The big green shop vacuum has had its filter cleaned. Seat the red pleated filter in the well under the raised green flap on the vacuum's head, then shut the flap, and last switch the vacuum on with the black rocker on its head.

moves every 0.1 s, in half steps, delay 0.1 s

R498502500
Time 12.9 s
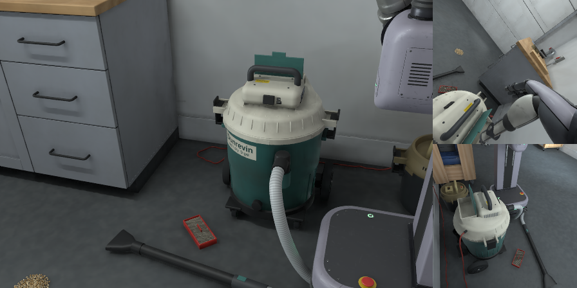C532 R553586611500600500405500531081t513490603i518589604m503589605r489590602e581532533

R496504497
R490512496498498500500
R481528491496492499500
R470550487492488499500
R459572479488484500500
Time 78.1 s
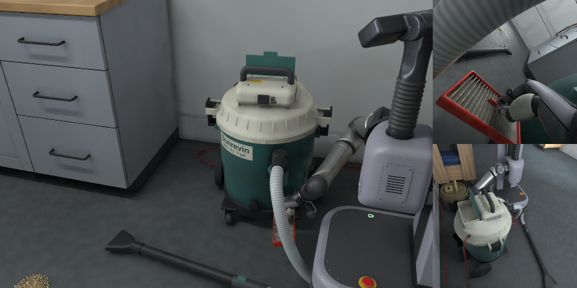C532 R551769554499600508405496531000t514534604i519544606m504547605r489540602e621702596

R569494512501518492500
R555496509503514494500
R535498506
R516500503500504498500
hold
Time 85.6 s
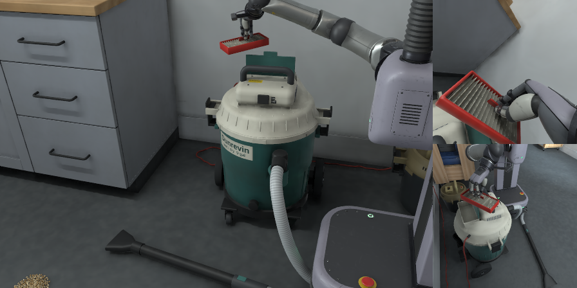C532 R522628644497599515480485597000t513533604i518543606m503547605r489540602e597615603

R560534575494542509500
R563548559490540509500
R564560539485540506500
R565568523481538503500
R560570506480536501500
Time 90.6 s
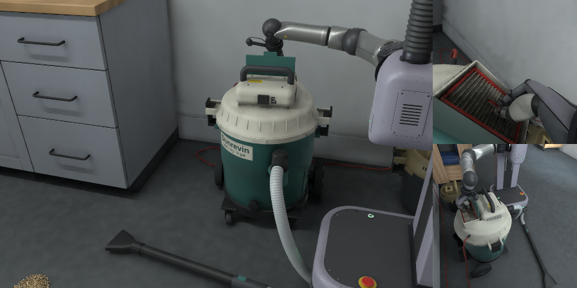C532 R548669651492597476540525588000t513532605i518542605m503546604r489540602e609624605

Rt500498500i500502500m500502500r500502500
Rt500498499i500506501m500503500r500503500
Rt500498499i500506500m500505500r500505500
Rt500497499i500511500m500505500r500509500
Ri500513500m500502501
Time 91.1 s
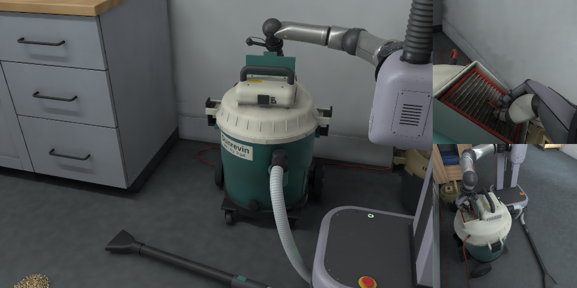C532 R548669651492597476540525588006t513528605i518544606m503550604r489543602e609624605

Rt500499500i500511499r500507500
R498502500t500501500i500510500m500500501
Ri500508500
R498502500i500506501
R498500500i500504502
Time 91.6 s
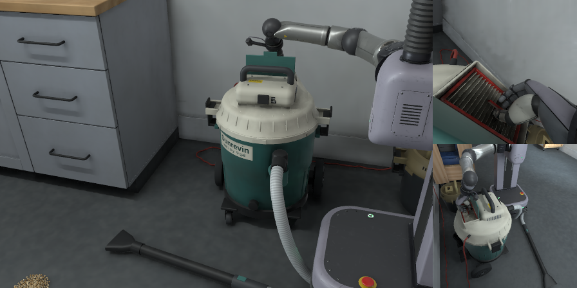C532 R548669651492597476540525588013t513527605i518554603m503551605r489552602e609624605

R498490500
R498474500i500502502
R498450500i500498501
R498428498i500495500
R498412498
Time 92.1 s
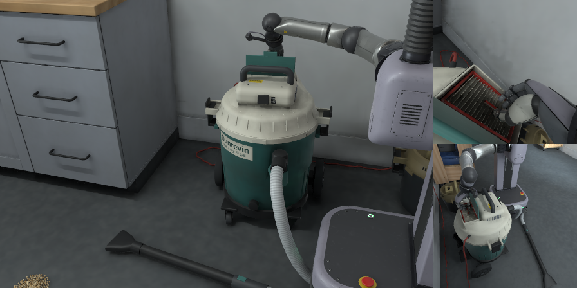C532 R548663651492597476540525588013t513527604i518556606m503551605r489552602e609623605

R496402497i500497500
R496396497i500498500
R495394493500498498500
R495410479504488499500e498462500
R497436457508476499500
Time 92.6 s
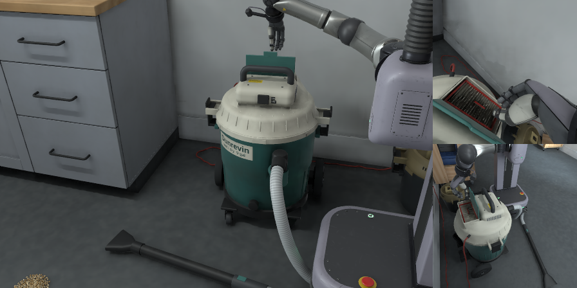C532 R548640650493597476539525589011t513527604i518551606m503551605r489552602e605616605

R500466439512466500500
R500490429512460500500
R498504427512458500500
R501510425512458500500
R501510425512460500500
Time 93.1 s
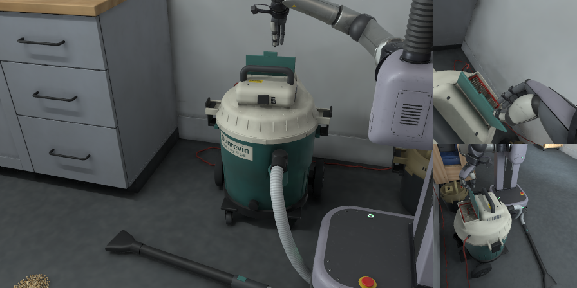C532 R548634637498599485513515598011t513527604i518551606m503551605r489552602e614614606

R501510425512460500500
R501512433512462500500
R501518445508468499500
R500518464506478499500
R497514481
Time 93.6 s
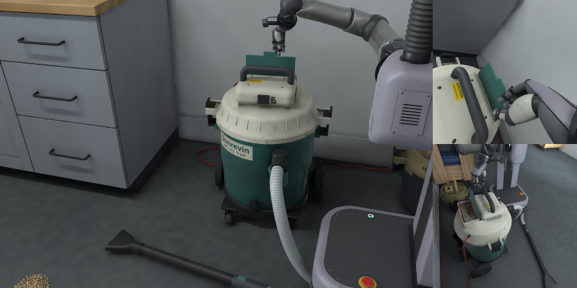C532 R549637622501600494484506599011t513527604i518551606m503551605r489552602e623614606

hold
hold
hold
Ri500501500
Rt512505500i500508501m500505502r500501500
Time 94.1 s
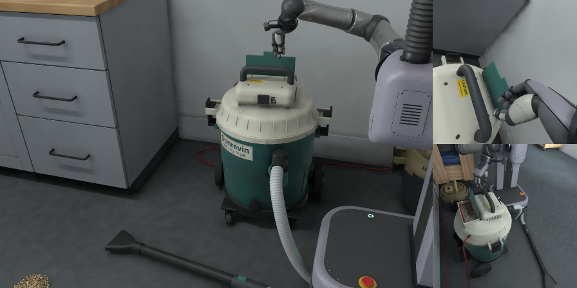C532 R548638621501600495481505598011t513527604i518551606m503551605r489552602e624615606

Rt532518493i502535498m500518505r499513502
Rt541533480i503552489m500553498r498533501
Rt530544468i504556477m500563487r497554491
Rt505546463i503535479m501550481r497556478
Rt495529474i502518486m501529480
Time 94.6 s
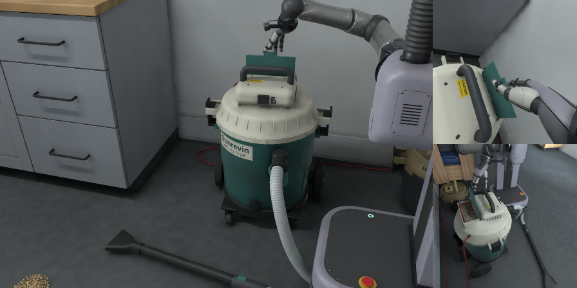C532 R548638621501600495482505598032t559564581i521609592m503609603r487595601e624615606

Rt490514489i500504496m500508494r500512491
Rt494503500i500497503m500496503r500500499
Rt495495508i501490509m500455517r501476515
Rt491488513i502481514m501418496r504434509
Rt484483513i502483512m501421462r506417476
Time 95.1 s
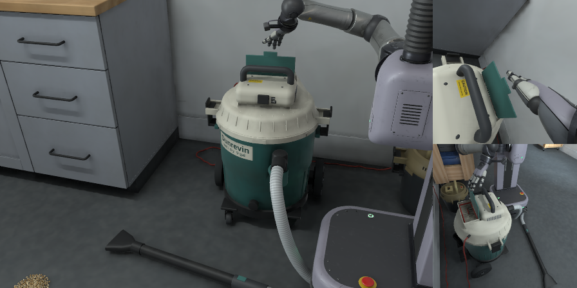C532 R548638621501600495482505598009t547583568i523612590m504598605r486605595e624615606

Rt483486508m499454450r505440453
Rt487493503i500492504m499488466r502477456
Rt494496501i500494503m501499488
Rt497497501m500500495
R498504500t500498501r500501496
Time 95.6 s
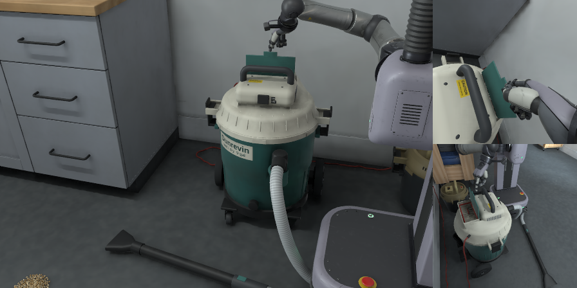C532 R548638621501600495482505598000t528568579i524594602m504533557r491531553e624615606

R500516500i500499500m500501498
R502530502498502500500t500499500
R505534517
R508530534
R512522549500500502500
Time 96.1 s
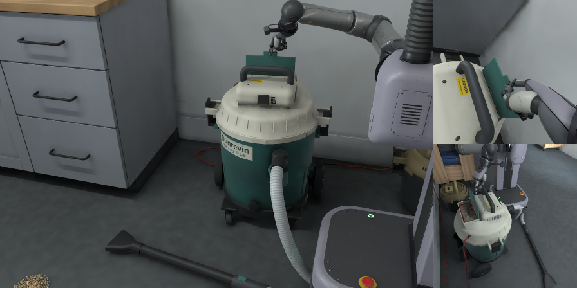C532 R549642623501600494482506598000t527566579i524592602m505534554r491532549e625615606

R513520557
R512522559
R513526557
R513534553
R512540549i500501500
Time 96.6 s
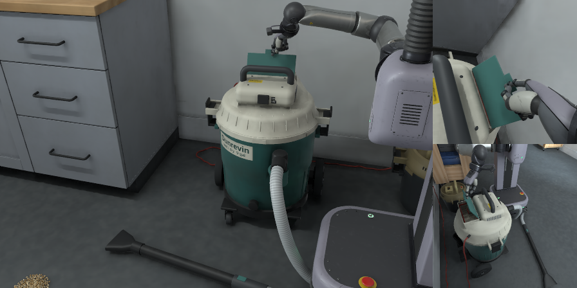C532 R553647635500600494482506598000t527565579i524592602m505534554r491532549e630615605

R511546544
R508552538
R505552529
R504552523
R504546515
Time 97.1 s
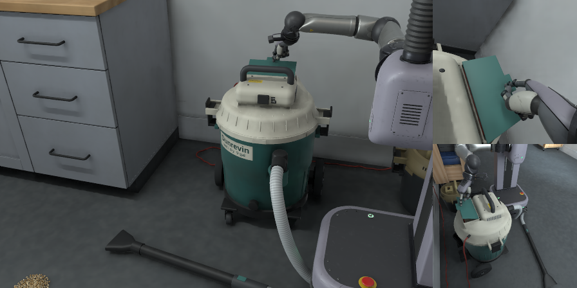C532 R555657644500600494482506598000t527565579i524593602m505534554r491532549e632616605

R502538511
R499528506
R499522504
R498518502
R498514500
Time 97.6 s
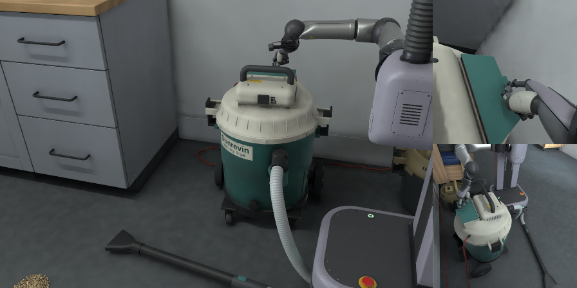C532 R555665647500600494482506598000t527565579i524593602m505534554r491532549e632617605

hold
R498504498
R498486500
R497464495
R480448476500496498500i500499500
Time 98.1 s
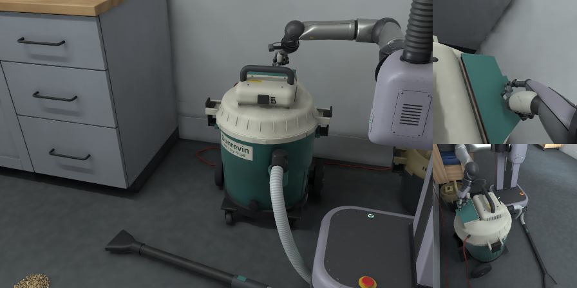C532 R555664647500600494482506598000t527565579i524593602m505534554r491532549e632617605

R461444453503490496500
R443444429507484495500
R435444418511482496500
R435442408513478496500
R437444404517476497500
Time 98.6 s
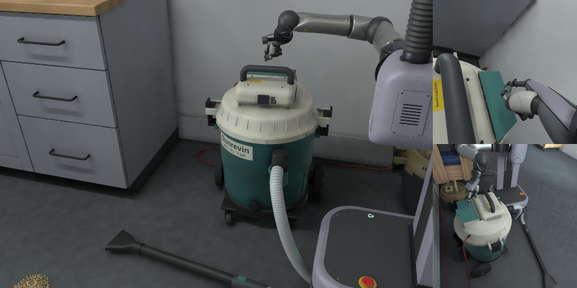C532 R547652636503600498475503597000t527565579i524592602m505534554r491532549e626616606

R442452399521472497500
R448464400523470496500
R457486405526468492500
R468506413526468490500
R479528421526468488500
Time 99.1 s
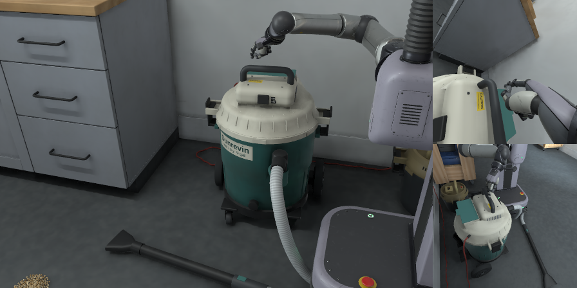C532 R534642613505598517452487587000t527565579i524592602m505534554r491532549e615615606

R488542429527470486500
R497554437527470484500
R502558441527470484500
R511562447527470482500
R519564450527472482500
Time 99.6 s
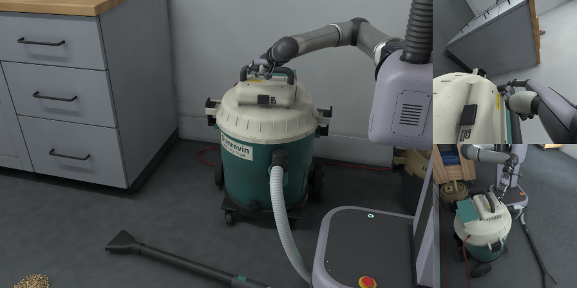C532 R533652599508592539431477569000t527565579i524592602m505534554r491532549e609616606

R528566456527474482500e505550497
R533566461530478481500
R540564468530484481500
R541556475529488483500
R538544482525492486500
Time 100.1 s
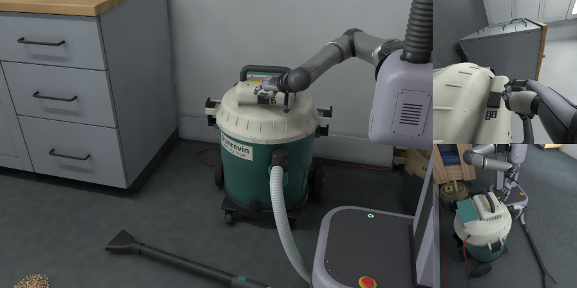C532 R539664591512580559418475551000t527565579i524592602m505534554r491532549e607625605

R531532487518496489500
R518518491511498494500
hold
R500504498
hold
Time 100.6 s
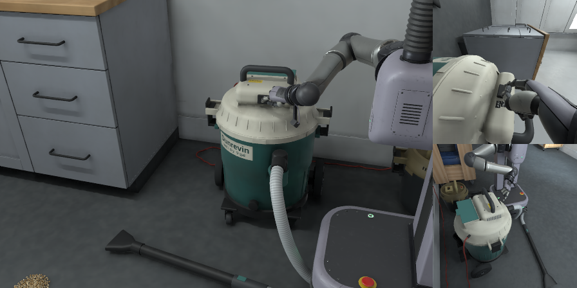C532 R546670588514571569414474544000t527565579i524592602m505534554r491532549e606628604

hold
R497510506500500498500
R498518510
R500524514
R499524516
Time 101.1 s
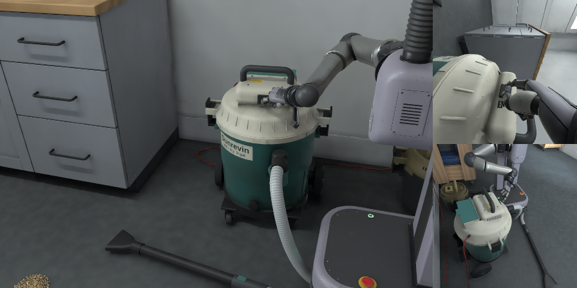C532 R546672590515570569414475544000t527565579i524592602m505534554r491532549e606628604

R501518518
R503516521
R505512521
R504512523
R503508517
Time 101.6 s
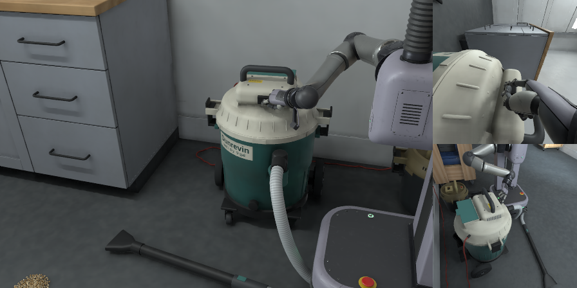C532 R546675593515570570414475544000t527565579i525592602m505534554r491532549e610628605

hold
hold
hold
Ri496499501
R499502504
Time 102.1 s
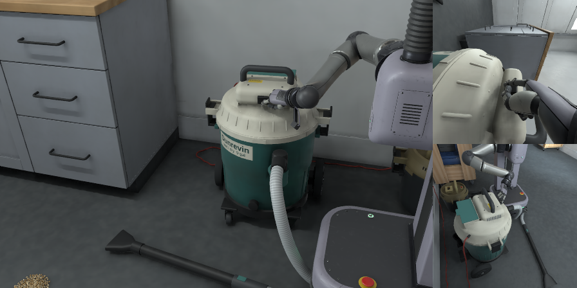C532 R547676595514570570413475543000t527565579i528593601m505534554r491532549e612627605

R496500489i495498501
R490494474498504498500
R483480457492502497500i495498501
R479464448483500493500i499500500
R476452449473498491500i501501500e478488496
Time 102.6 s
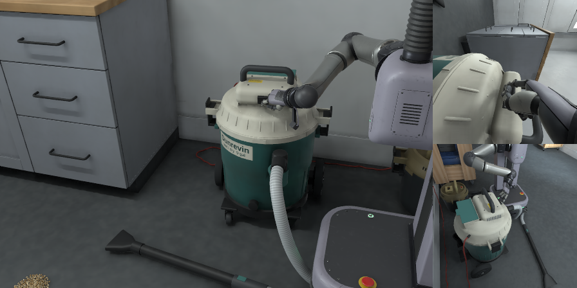C532 R545675591515571568413476544000t527565579i523591602m505534554r491532549e608628604

R476446453467498488500
R476444459464496488500
R476446461466496488500
R479454468469496489500
R482464473475498492500
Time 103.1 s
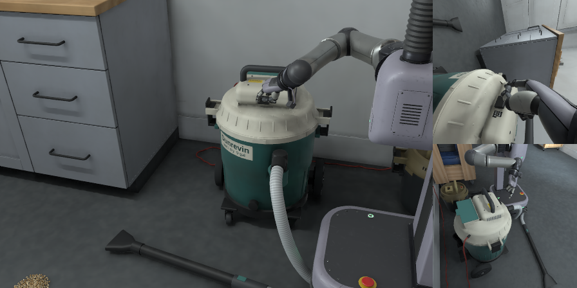C532 R540662580521585548411496546000t527565579i524592602m505534554r491532549e602624604

R489478484
hold
R498500498498500498500
hold
hold
